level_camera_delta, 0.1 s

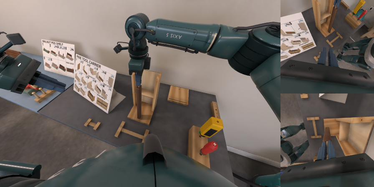R -7 282 346, 0 100 0, 19 0 98, 6. L -281 235 261, 59 77 22, 33 2 -95, 9. Base. Head 6 46. Camera 592, 0 72 70, 100 0 0

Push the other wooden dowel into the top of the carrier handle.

R500508500499500499494 L500500501500500500501 B500500500 E500500
